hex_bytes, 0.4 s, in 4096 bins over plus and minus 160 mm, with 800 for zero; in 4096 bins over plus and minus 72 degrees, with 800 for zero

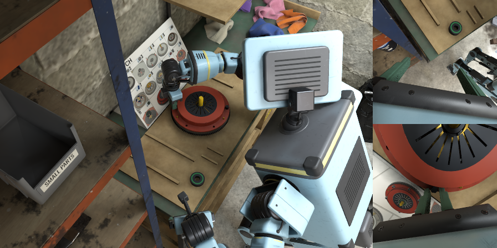R -60 1166 916, 0 100 0, 41 0 -91, 21. L 11 1083 381, -9 88 47, 98 0 19, 110. Base. Camera 1237, 0 82 57, 100 0 0

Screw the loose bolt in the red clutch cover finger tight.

8038028008008007DACFF800800800800800800000800800800
